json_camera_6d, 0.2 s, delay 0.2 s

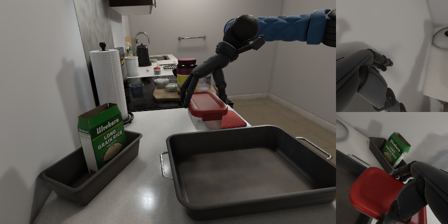R 106 -29 547, 2 96 28, -100 4 -7, 95, tips 16 -8 123, 29 104 124, 6 103 125, -18 103 121. L 406 -157 28, 5 92 39, 63 -33 70, 96, tips 17 13 122, 29 -106 123, 6 -107 125, -18 -107 121. Camera 351, -5 -92 -39
{"right": {"position": [0.106, -0.029, 0.547], "rotation": [0.080, 0.280, -0.957, -0.997, 0.037, -0.072], "gripper": 0.095, "thumb": [0.016, -0.008, 0.123], "index": [0.029, 0.104, 0.124], "middle": [0.006, 0.103, 0.125], "ring": [-0.018, 0.103, 0.121]}, "left": {"position": [0.406, -0.157, 0.028], "rotation": [-0.773, -0.208, 0.599, 0.632, -0.333, 0.700], "gripper": 0.096, "thumb": [0.017, 0.013, 0.122], "index": [0.029, -0.106, 0.123], "middle": [0.006, -0.107, 0.125], "ring": [-0.018, -0.107, 0.121]}}

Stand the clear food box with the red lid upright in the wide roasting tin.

{"right": {"position": [0.151, 0.010, 0.466], "rotation": [0.082, 0.264, -0.961, -0.997, 0.037, -0.074], "gripper": 0.080, "thumb": [0.018, 0.029, 0.125], "index": [0.028, 0.084, 0.128], "middle": [0.006, 0.089, 0.126], "ring": [-0.018, 0.095, 0.123]}, "left": {"position": [0.406, -0.157, 0.028], "rotation": [-0.773, -0.210, 0.599, 0.632, -0.332, 0.700], "gripper": 0.096, "thumb": [0.017, 0.013, 0.122], "index": [0.029, -0.106, 0.123], "middle": [0.006, -0.107, 0.125], "ring": [-0.018, -0.107, 0.121]}}
